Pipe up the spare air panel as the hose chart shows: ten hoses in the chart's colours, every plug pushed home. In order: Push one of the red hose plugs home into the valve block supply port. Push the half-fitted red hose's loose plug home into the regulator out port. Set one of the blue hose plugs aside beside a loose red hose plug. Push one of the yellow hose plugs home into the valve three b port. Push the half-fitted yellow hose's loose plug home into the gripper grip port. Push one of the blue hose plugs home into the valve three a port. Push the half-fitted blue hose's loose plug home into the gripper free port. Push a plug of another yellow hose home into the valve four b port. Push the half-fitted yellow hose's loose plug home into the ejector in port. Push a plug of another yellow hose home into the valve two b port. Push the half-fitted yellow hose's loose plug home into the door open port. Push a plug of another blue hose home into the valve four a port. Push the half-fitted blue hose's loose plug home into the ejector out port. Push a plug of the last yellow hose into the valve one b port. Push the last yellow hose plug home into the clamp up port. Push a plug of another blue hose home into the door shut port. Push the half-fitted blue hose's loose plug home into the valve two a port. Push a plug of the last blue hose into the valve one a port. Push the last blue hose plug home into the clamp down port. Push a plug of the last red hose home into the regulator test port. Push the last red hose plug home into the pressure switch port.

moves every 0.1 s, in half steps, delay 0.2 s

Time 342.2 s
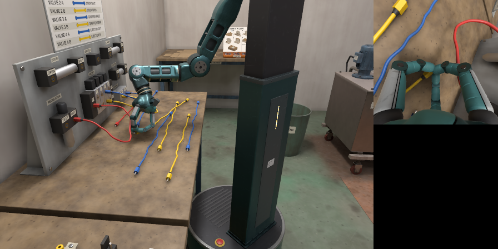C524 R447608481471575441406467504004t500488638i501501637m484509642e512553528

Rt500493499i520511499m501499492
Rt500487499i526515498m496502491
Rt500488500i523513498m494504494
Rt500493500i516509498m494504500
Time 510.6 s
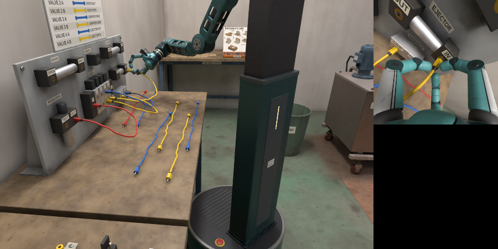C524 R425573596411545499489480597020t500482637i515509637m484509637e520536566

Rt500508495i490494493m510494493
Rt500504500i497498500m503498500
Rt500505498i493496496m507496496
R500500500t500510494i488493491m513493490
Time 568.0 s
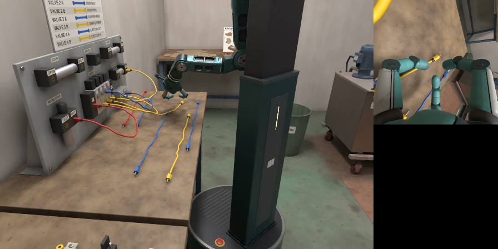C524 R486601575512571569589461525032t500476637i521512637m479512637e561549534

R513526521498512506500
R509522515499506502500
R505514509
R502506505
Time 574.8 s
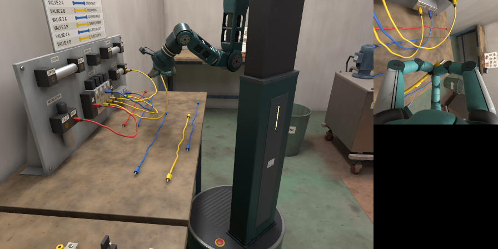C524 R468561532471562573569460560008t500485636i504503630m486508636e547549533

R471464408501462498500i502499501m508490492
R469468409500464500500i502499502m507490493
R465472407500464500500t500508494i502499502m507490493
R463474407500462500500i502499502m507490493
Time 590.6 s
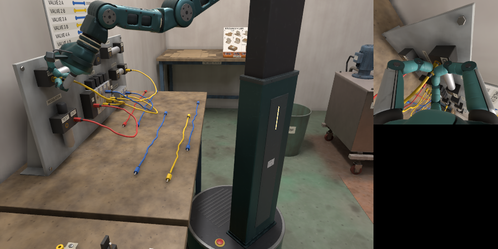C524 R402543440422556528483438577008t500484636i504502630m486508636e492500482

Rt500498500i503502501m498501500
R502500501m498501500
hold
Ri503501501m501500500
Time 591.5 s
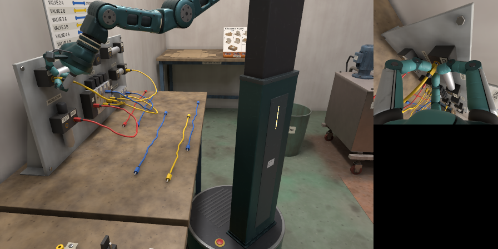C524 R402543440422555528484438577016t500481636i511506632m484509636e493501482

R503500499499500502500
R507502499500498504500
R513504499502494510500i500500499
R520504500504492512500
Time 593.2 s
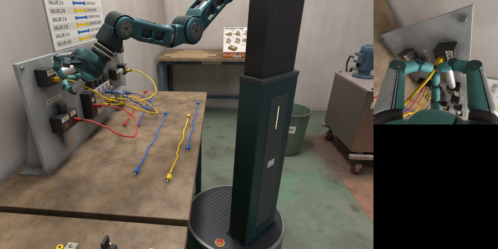C524 R406544440414545523486435574012t500486636i512507636m487507636e500514486

Rt500504498i495497497m506497496
Rt500507496i492495494m509495493
Rt500505497i494496496m507496495
R496498500t500501500i501500501m502499499
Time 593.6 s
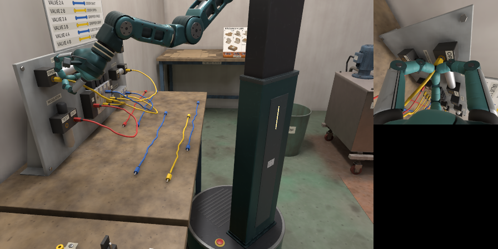C524 R406544440414545523486435574006t500488635i509505634m490506635e500514486

R491498501i502501503
R486496503m501499499
R481498503t500501500i502501502
R474498504m501499500
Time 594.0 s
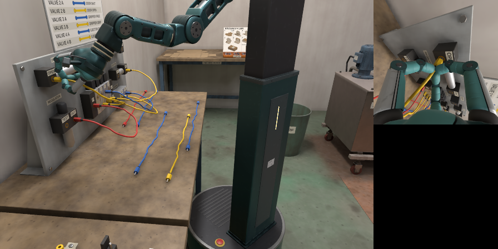C524 R406544440414545523486435574005t500488635i507504633m490506635e500514486

R472498506t500500501i502501502
R471496507t500501500i502501502
R468498510t500503499i500500501m505497499
Rm505497498
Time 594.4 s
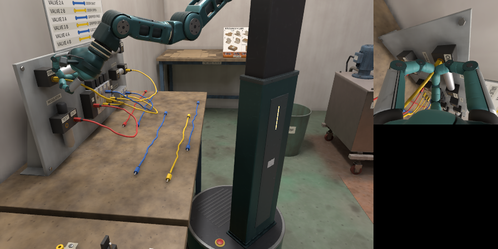C524 R405544439414545523485435574006t500488635i507504633m489507635e498511485

R469500511t500504499i499499500m506496498
R469498511i498499500m507496498
R470498509t500505498i498499499m507496497
R475496507i497498499m508495496
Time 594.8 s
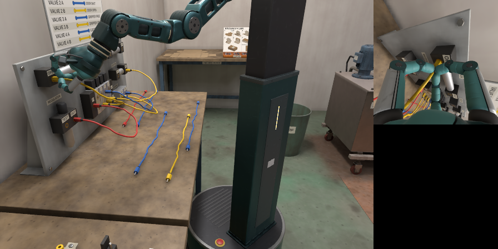C524 R403543439414545523485435574006t500488635i507504633m488507635e497510485

R475494507t500506498m509495496
R476492505
R477492503
R481492503t500505498m508495496
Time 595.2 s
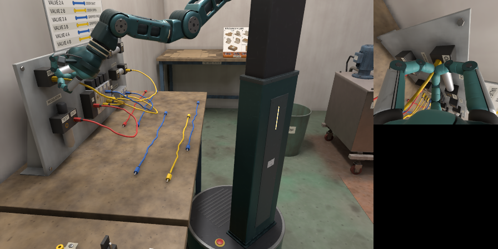C524 R403543439414546523485434574005t500488635i506504633m488507635e497510485

R492494503i498499499m507496496
R494494504t500504499i499500500m506496497
R494496504t500503499i501500501m505497498
Rt500502499i502501501m504498498
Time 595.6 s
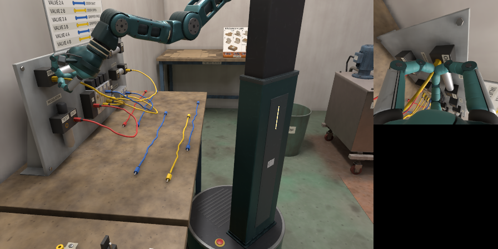C524 R404543440414545523485435574005t500488635i506503633m489507636e498511485

Rt500502500i502501502m503498499
Ri502501502
R495496502t500500499i503502502m501499499
R497496501t500495500i508504502m496502500
R499498502t500490500i512507502m492505500
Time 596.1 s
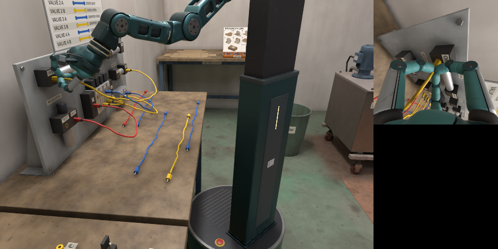C524 R404543440414545523485435574006t500488636i507504634m489506636e498511485

R504502502t500489501i511506501m491505500
R511504500
R514500497t500497500
R514496497
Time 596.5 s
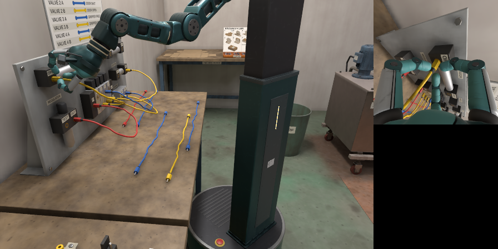C524 R404543440414545523486435574024t500479636i517510636m483510636e498512485

R514494497
R518486494
R526476489
R531474487501498498500
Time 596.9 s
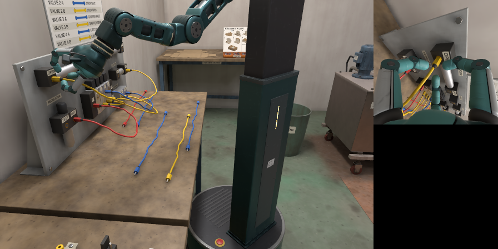C524 R407542439414545523486435574031t500476636i520512636m479512636e500514485

R534480486500494496500
R532494485500486494500
R530512486502480490500
R527526487503476488500
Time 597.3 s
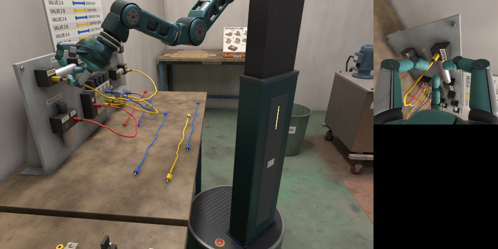C524 R413537436414546521483435574032t500476636i521512636m479512636e503516485

R527532487501472487500
R527534487501470487500
R526534489501470487500
R527536492501468487500
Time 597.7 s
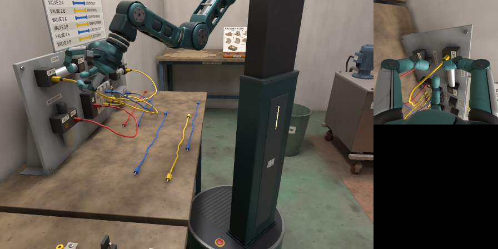C524 R420542433416553506465436568032t500476636i521512636m479512636e505520488

R526538494502468486500
R526536494501468487500
R528536496499470487500
R529538497499468487500
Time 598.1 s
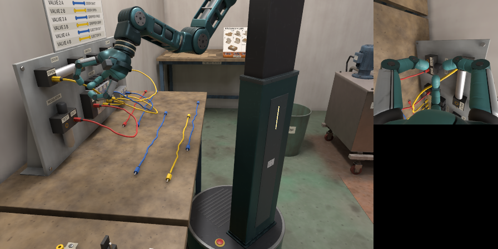C524 R426550430422561487443440556032t500476636i521512636m479512636e506524492

R531540498501468487500
R532542500501468487500
R535542499501466487500
R536544502501466487500
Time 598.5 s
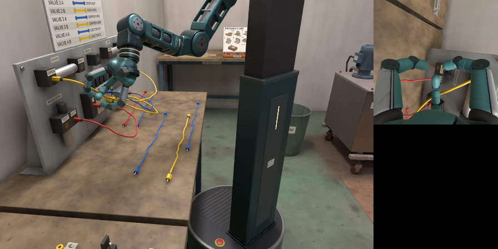C524 R433559429433568470426446541032t500476636i521512636m479512636e506527496

R538544503499466487500
R540542504498466488500
R542538504496466488500
R543536505496468488500
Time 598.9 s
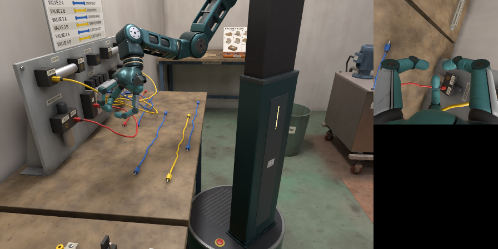C524 R441569429450574454414454520032t500476636i521512636m479512636e506528500

R543534507496470488500
R538528507496474490500
R533520505495480491500
R524514504495486491500
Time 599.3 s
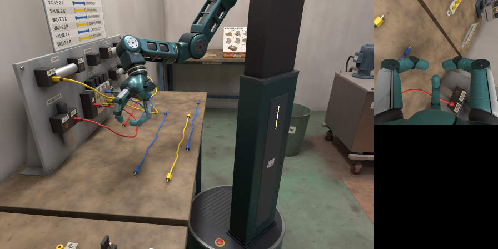C524 R451577430469576442408462499032t500476636i521512636m479512636e506530502

R516510504498490495500
R506504500499494497500
R502502501
hold
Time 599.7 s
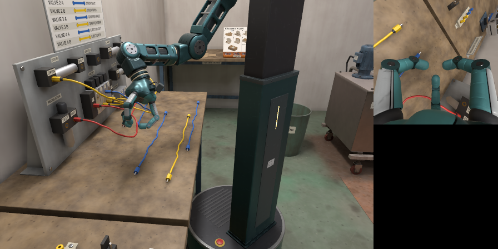C524 R457580430481575437406466489032t500476636i521512636m479512636e505530503

R500500500
hold
R500504500
R500514500e502518501
R500530500e502536501
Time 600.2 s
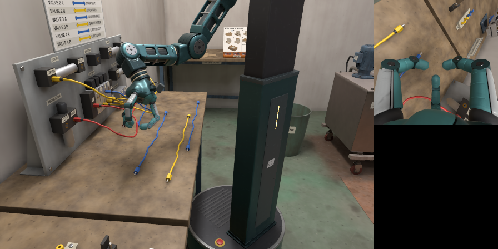C524 R457581430482575437406467488032t500476636i521512636m479512636e505530503

R500544500e502544501
R500552500e500542500
R500550500e500542500
R500546500e500542500
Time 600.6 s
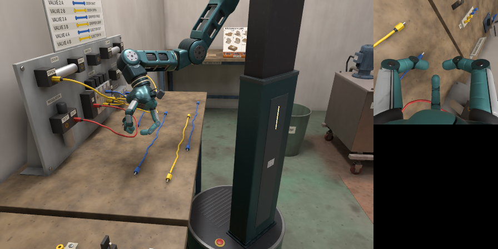C524 R457587430482575437406467488032t500476636i521512636m479512636e505536503

R500540500e502542501
R500538500e502542501
R500542500e502542501
R500542500e502542501
